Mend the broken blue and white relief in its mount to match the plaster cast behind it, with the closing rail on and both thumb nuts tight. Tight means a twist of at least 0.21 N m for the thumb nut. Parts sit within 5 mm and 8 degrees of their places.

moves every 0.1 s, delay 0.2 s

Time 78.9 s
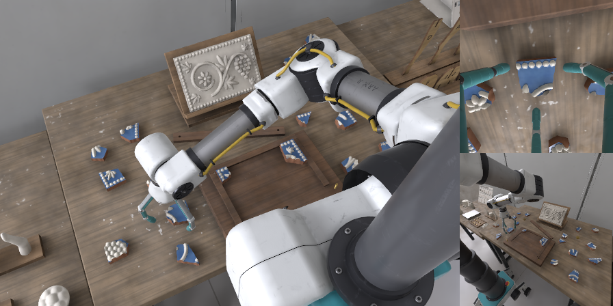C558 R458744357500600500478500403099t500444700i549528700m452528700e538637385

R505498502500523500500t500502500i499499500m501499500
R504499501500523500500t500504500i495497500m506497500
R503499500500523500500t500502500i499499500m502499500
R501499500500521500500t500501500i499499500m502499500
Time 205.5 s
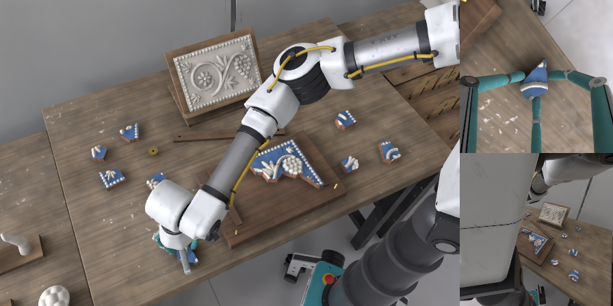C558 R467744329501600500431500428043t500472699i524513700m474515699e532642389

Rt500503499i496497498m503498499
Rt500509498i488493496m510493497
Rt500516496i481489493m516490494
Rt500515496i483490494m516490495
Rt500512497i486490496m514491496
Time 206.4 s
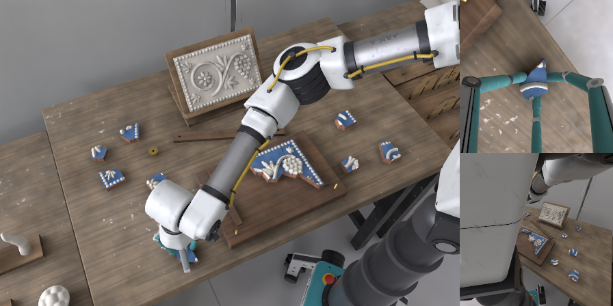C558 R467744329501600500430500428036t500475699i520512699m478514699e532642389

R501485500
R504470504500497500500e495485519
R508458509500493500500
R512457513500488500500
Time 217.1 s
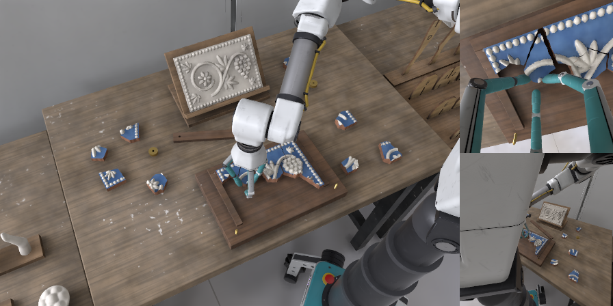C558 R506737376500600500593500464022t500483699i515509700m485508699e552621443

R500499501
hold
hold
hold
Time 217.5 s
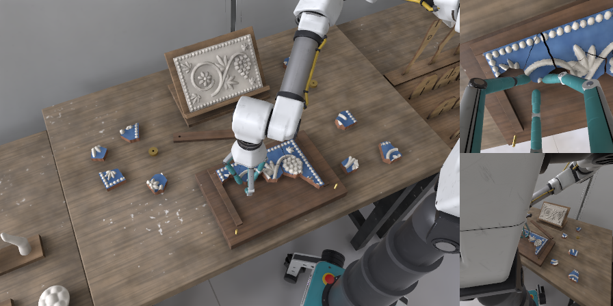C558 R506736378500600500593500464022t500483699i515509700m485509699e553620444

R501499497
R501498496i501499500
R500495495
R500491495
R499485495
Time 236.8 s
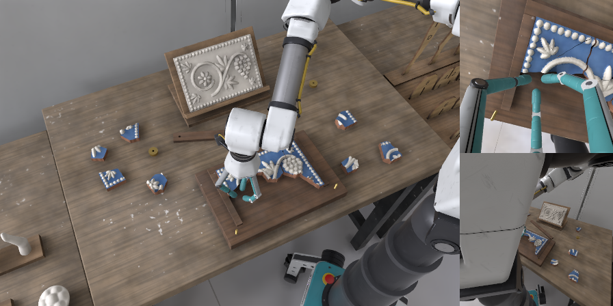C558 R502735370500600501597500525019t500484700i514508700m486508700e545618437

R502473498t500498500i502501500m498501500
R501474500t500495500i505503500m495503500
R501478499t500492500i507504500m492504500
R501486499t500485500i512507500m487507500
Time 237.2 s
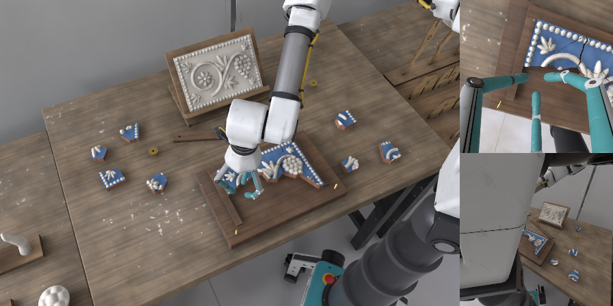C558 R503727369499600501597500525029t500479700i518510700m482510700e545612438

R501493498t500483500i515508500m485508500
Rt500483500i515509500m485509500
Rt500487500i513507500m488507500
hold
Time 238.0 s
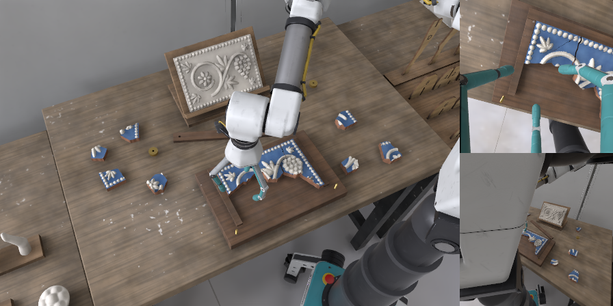C558 R503722369500600501597500525084t500452700i542524700m458524700e545609439

R467501506500510500500t500499500i501501500m499501500
R452502508500514500500
R445502510500516500500t500499500m498501500
R442502510500517500500
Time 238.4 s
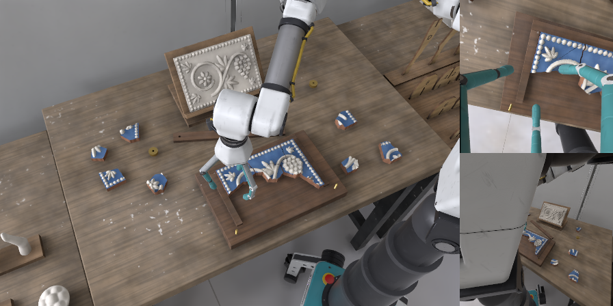C558 R495723371500600501598500517085t500451700i543524700m458524700e544609438

R441502511500517501500e482506476
R441502512500518501500
R441503513501518501500t500499500i501501500
R443505512501517501500
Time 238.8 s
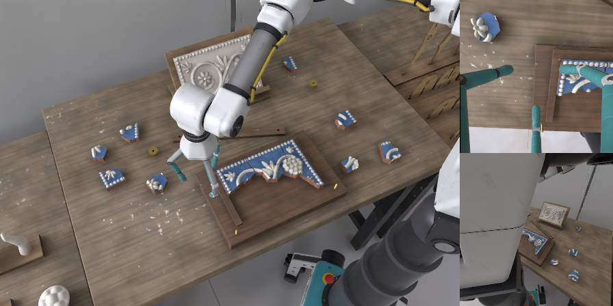C558 R475724375501600500600499497087t500450700i543525700m457525700e538612430

R446509511501516501500
R450513510500515501500
R457515509500514501500
R470512506501510501500
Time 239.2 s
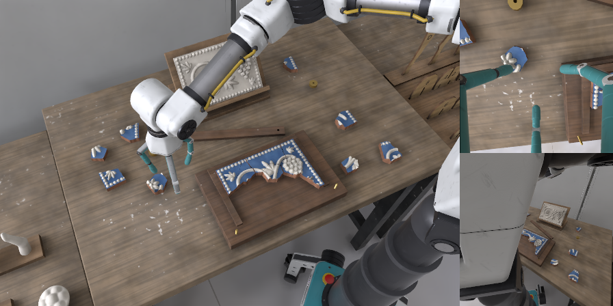C558 R455726379501600500597499477088t500450700i544525700m457525700e531616418

R483508503501506501500
hold
hold
hold
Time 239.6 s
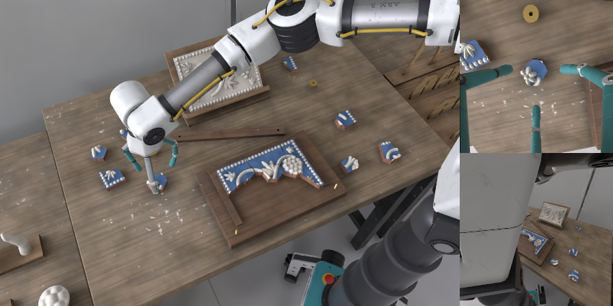C558 R445731381501600500594499466088t500450700i544525700m457525700e527622405

hold
R501500499t500503500i497498500m504498500
R501503499501500501500t500507499i491495499m509495499e498500496
R501509499t500505500i496498500m504498500
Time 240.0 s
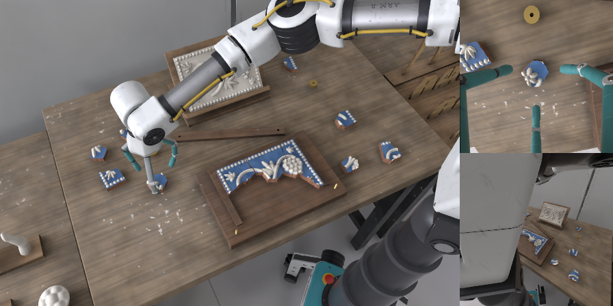C558 R444731381501600500594500466088t500450700i544525700m457525700e527622404

R500514499t500503500i497498500m503498500
R501519499m499501500
R501520500t500501500
R501520499
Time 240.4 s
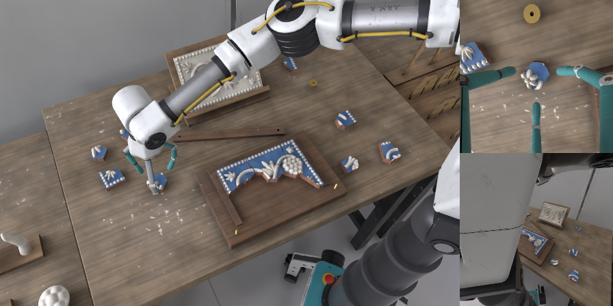C558 R444735381500600501594500466075t500456699i538522700m462522699e526623403

R501519499
R501515499
R502509499
hold
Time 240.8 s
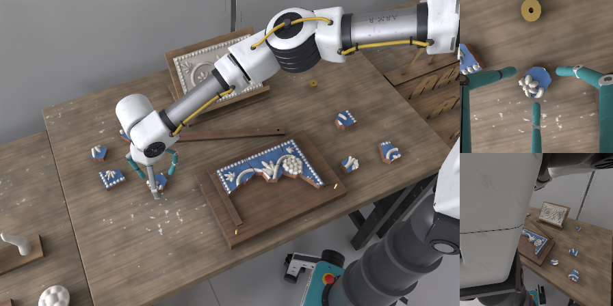C558 R444742381500600501594500466075t500456699i538522700m462522699e527629397

R502500499
hold
Rt500503500i497499500m502499500
R501499498500499500500t500505500i496498500m504497500
Rt500505500i496497500
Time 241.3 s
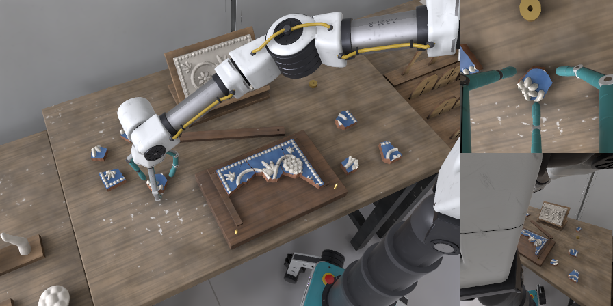C558 R444744382500600501594500466075t500456699i538522700m462522699e527631396

Rt500505500i496497500m504498500
Rt500505500i496497500m504498500
Rt500505500i495498500m504498500
Rt500505500i495498500m504498500
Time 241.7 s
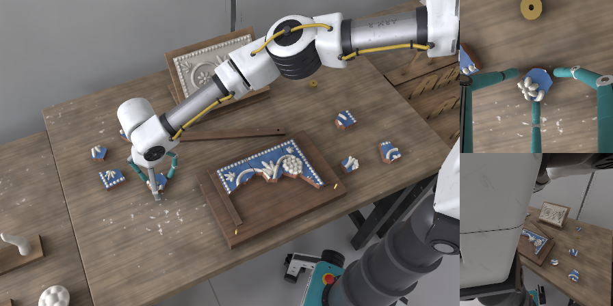C558 R444744381500600501594500466064t500462699i533519700m466519699e527631395

Rt500505500i495498500m504498500
Rt500505500i495497500m504498500
Rt500505500i495497500m504497500
Rt500501500i498499500m501499500
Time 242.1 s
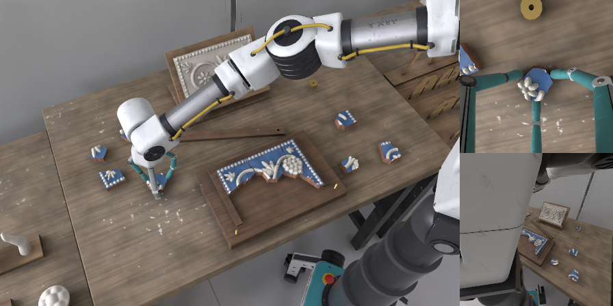C558 R444744381500600501594500467052t500468700i528516700m471517699e527631395

Rt500507498i490494497m509494498
Rt500514496i483489494m517490495
Rt500517495i478487492m522487493
Ri479488493
hold
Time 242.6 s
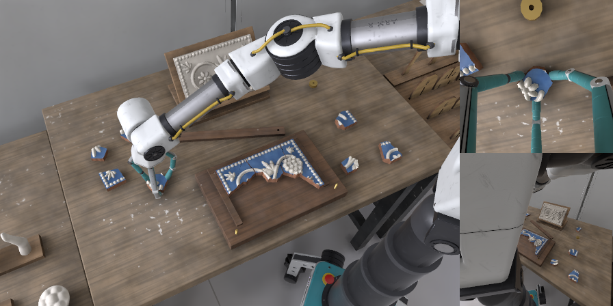C558 R444744381500600501594500466047t500471699i525515699m472516699e527631395

Ri480488494
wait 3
R502497499
hold
hold
R502498499
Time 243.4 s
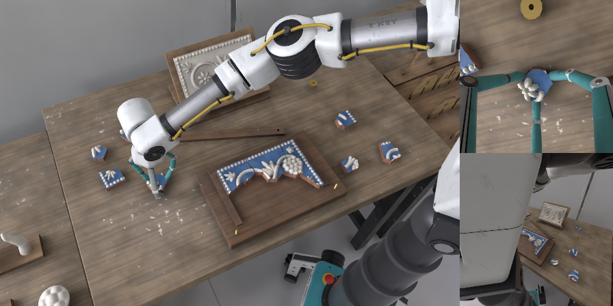C558 R444744381500600501594500467047t500472699i525515699m473516699e527631395

R502498499
hold
hold
R502494499
R503488498
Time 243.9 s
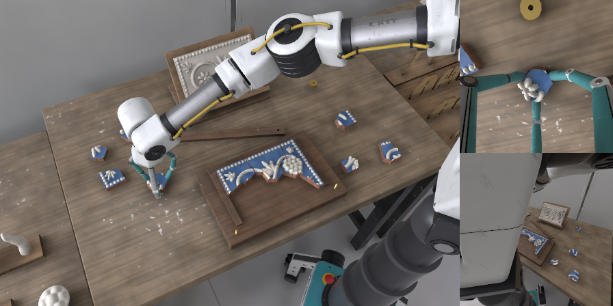C558 R444744381500600501594500467047t500472699i525515699m473516699e527630396

R506474497
R513462496e502471537
R523458495500501500500
R535463493
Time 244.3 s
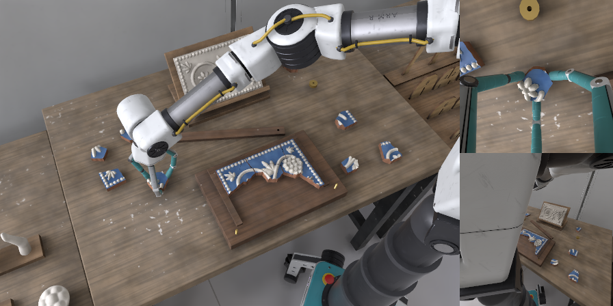C558 R445739381500600501594501467047t500472699i525515699m473516699e527628400

R546475491499502499500
R553485489499502499500e520483543
R559492489499503499500
R561495489500503499500
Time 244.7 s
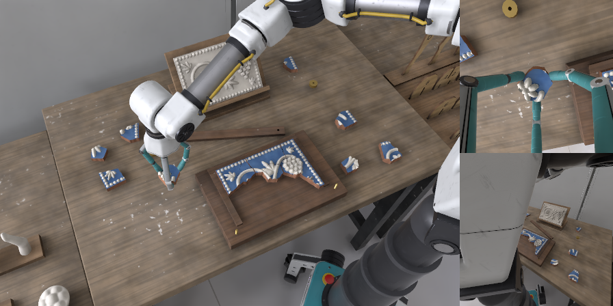C558 R457728379499600501594501465046t500472699i525515699m473517699e531617417

R561495490500503499500
R560495489e521494528
R560496489500502499500
R561497490500502499500
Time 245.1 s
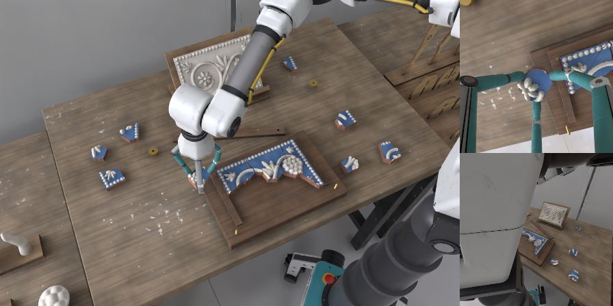C558 R478726376499600501592501462046t500472699i525515699m473517699e538613431

R560498489500503499500m521486493
R558499488
R555504488500502499500
R552509489500502499500e517510513
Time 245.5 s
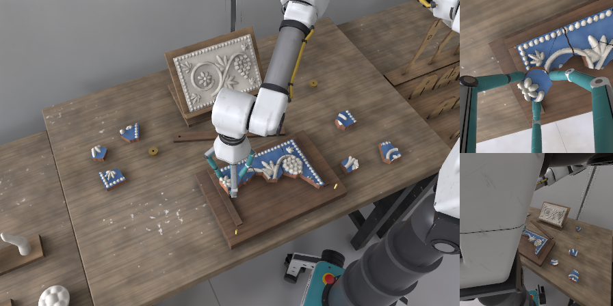C558 R499725373500600501591501459046t500472699i525515699m473517699e546613440

R540509492
R526506494
R513503497
hold
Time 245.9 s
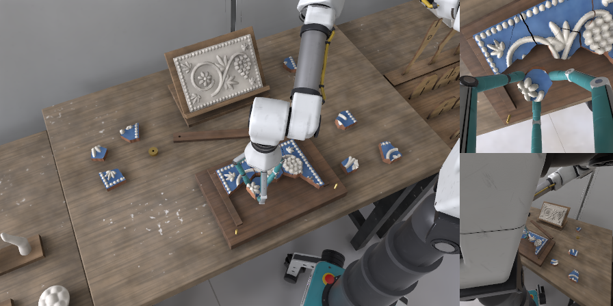C558 R515728370500600501590500457046t500472699i525515699m473516699e551616444

hold
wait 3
R499499498
hold
hold
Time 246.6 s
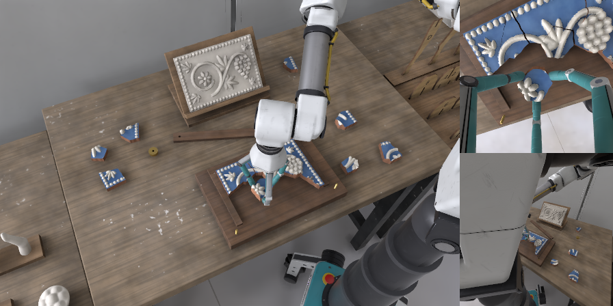C558 R517729370501600501590500457046t500472699i525515699m473516699e552617444

R500500499
hold
Ri480489494m521485493
hold
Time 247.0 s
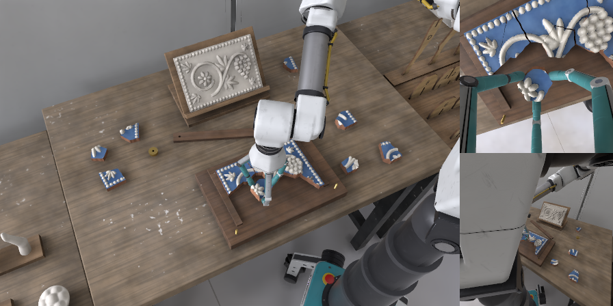C558 R517729370501600501590500457046t500472699i525515699m473516699e552617444

R501502498500501501500
R502508498
R503513498
R502514498
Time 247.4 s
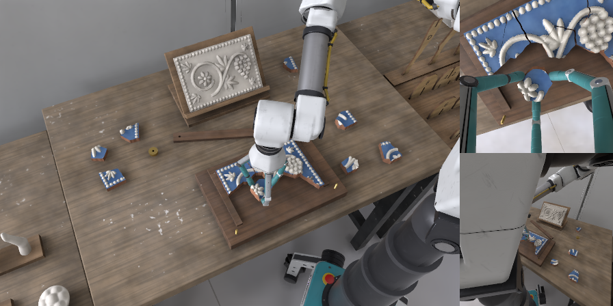C558 R517729370500600501590500457046t500472699i524515699m472516699e552617444

R501512498
R500509498
R501507499
R501505499
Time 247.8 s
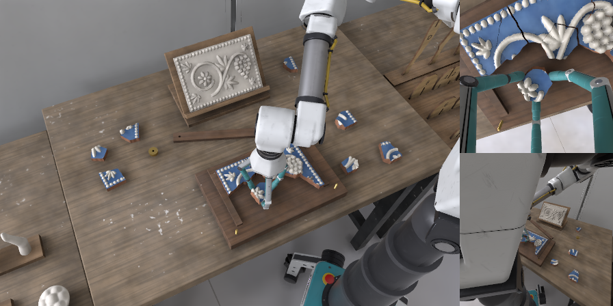C558 R517734370500600501590500457046t500472699i524515699m472516699e552620443

R501503499
hold
Rt500507498i490494497m511493497
Rt500501500i500500501m500500501
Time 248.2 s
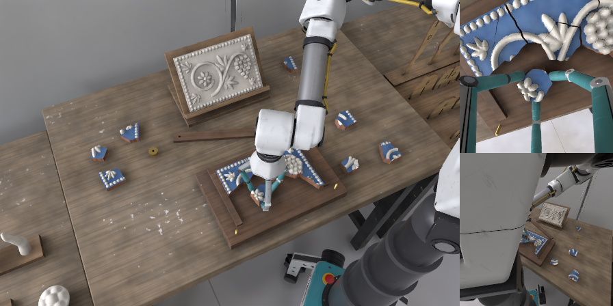C558 R517736370500600501590500457046t500472699i524515699m472516699e553622443

Rt500499500i501501500m499501500
Rt500499500i501501500m499501500
Rt500498500i501501500m499501500
Rt500498500i502501500m498501500
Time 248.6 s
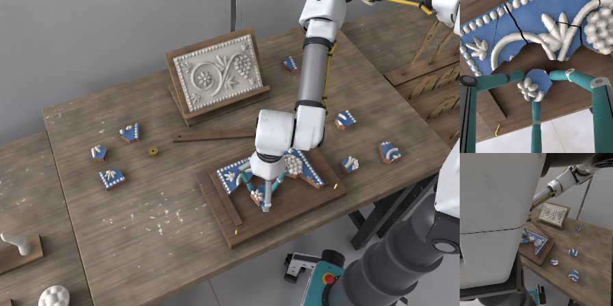C558 R517736370500600501590501457050t500470699i526516700m471517700e553622443

Rt500497500i503501500m497501500
Rt500497500i504502500m498501500
Ri503501500m500499500
Rt500498501m501499500
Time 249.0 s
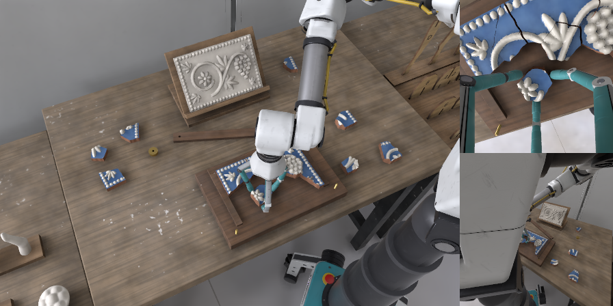C558 R517736370500600501590501457056t500467699i528517700m468518700e553622443

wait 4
R501495499i501500500
R501491499
R501485499
R500482499
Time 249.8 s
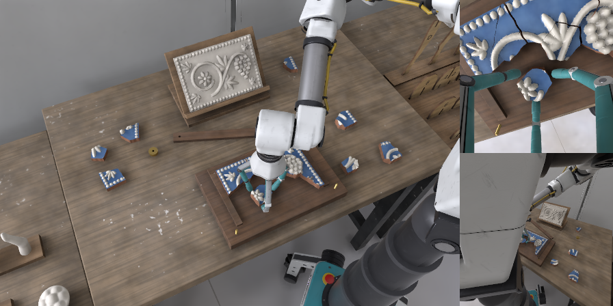C558 R517736370500600501590501457059t500464700i531518700m469518700e553622443

R501483499
R501486498t500503500i498499500m503499500
R501491492500499500500t500505499i494497499m506497499
R501495484500498500500t500503500i498499500m502499500
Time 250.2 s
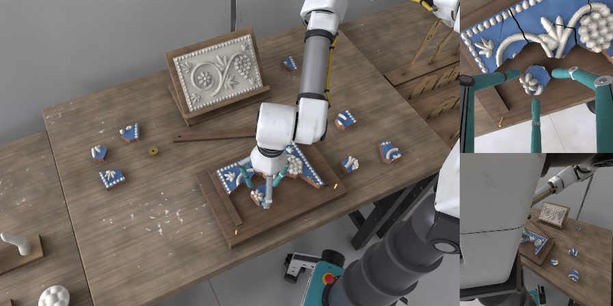C558 R517730370500600501590501457059t500464700i531518700m469518700e553619444

R502498478500497499500t500502500i499499500m502499500
R503499477500496499500t500506499i494496499m507496499
R503499476500496500500t500502500i498499500m502499500
R503500477500496500500t500502500i497499500m502499500
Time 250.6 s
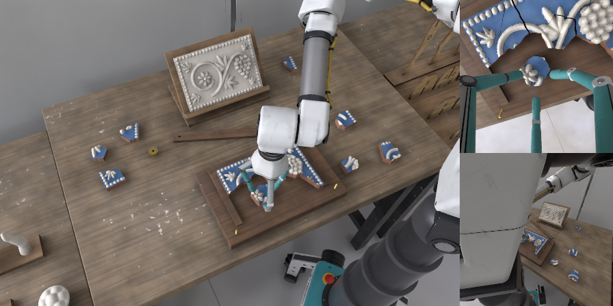C558 R518729365500600501591500459051t500469700i528516699m473516699e551619443

R502505483t500508498i491495498m509495498e491504490
R501511491t500502500i498498500m503498500
R500515497t500508499i491494498m510494498
R501515499t500496502i505503502m494503502
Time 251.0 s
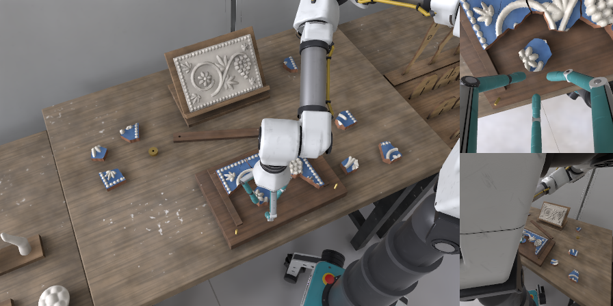C558 R519730359500600501593500462033t500476698i520512698m481511698e546620438

R501512500
R501509499
R499505501t500498500
R499503503
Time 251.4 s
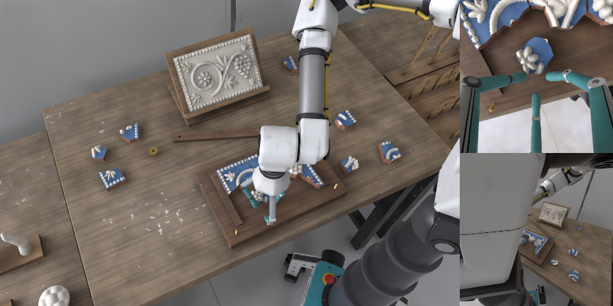C558 R519735358500600500593500462040t500474700i523513700m477513700e546623436

R499501505
R499500507
R499499508
R498499509
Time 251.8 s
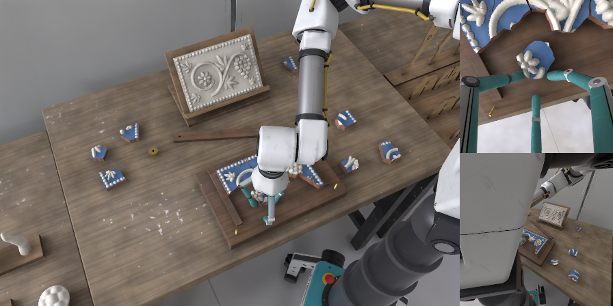C558 R518736360500600500593500462042t500472700i524514700m476513700e547624437

R499499509
R499499509
R499499509
R498499510
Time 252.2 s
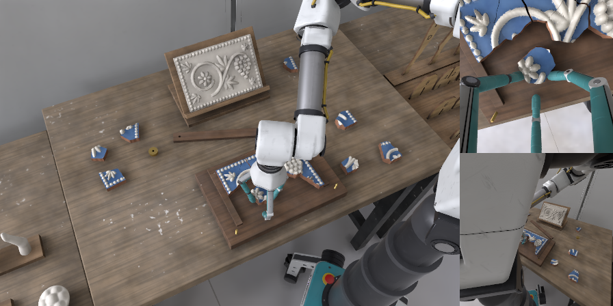C558 R518736363500600500593500462042t500472700i524514700m476513700e548623439

R498499509
R499499508
R499499507
R500500506
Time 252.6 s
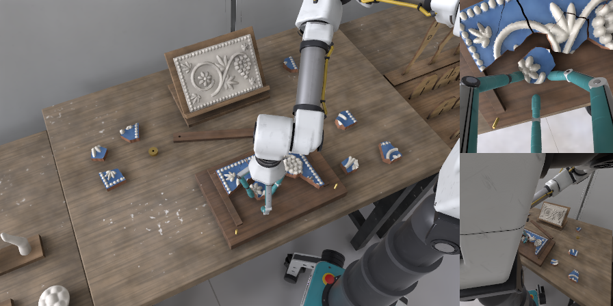C558 R517736367500600500593500462042t500472700i524514700m476513700e550622441

hold
hold
R500499499
hold
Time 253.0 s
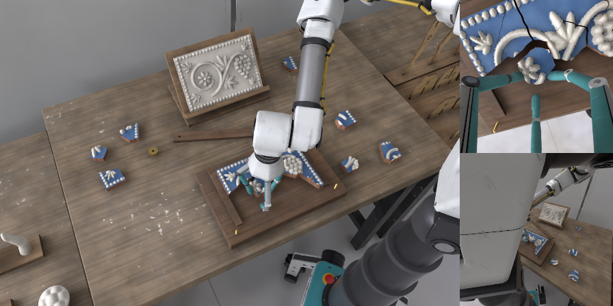C558 R516737369500600500593500462042t500472700i524514700m476513700e551621442

hold
R500499500
R500499501
R499499502500499501500i500499500
R499499503i500499500
R499499503i500498499
R500499502
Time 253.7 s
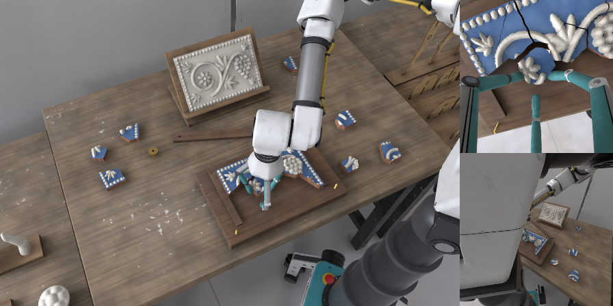C558 R516737370500600500593500463042t500472700i524514700m476513700e551621442

R500500502
R500499502
Ri500499500
R500499501
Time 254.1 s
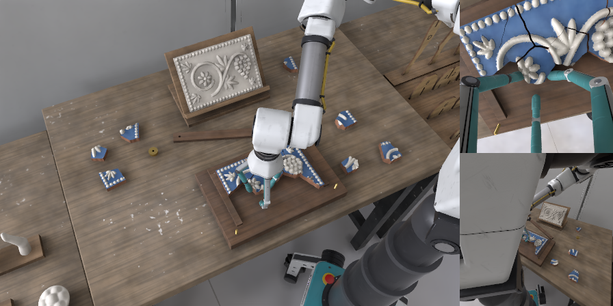C558 R516737371499600500593501463042t500472700i524514699m476513700e552621443

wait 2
R500499499t500501499
hold
R500499497
R501498496t500501500
R501495495
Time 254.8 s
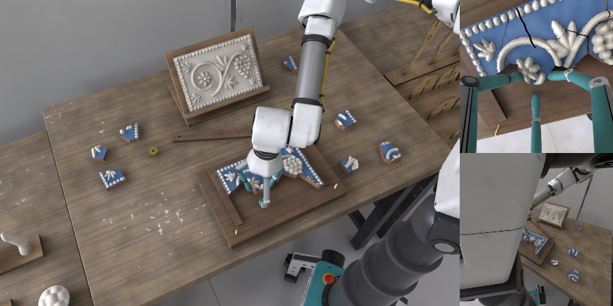C558 R515737371500600500593501463042t500472699i524514699m476513700e552621443

R502491495
R502484495i499500500
R502478496t500496500i502502500m497502499
R500473497t500491500i507505500m493505499
